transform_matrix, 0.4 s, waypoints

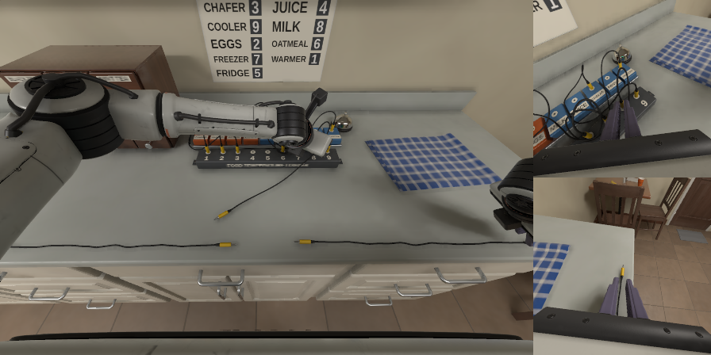R 316 -579 49, 0 -70 -71, -100 1 0, 17. L 594 -142 64, 59 -40 -70, -56 -83 -1, 9. Base. Head 0 50. Camera 147 0 449, 64 0 -77, 0 -100 0
right matrix: -0.007 -1.000 -0.004 0.316 -0.710 0.008 -0.704 -0.579 0.704 -0.002 -0.710 0.049; gripper: 0.017
left matrix: 0.579 -0.564 0.589 0.594 -0.400 -0.826 -0.398 -0.142 0.711 -0.006 -0.704 0.064; gripper: 0.009
base: 0.000 0.000 0.000
head: -0.001 0.873

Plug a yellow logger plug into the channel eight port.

right matrix: -0.009 -1.000 -0.004 0.316 -0.712 0.010 -0.702 -0.579 0.702 -0.004 -0.712 0.049
left matrix: 0.584 -0.570 0.578 0.594 -0.407 -0.821 -0.399 -0.142 0.702 -0.002 -0.712 0.046; gripper: 0.000
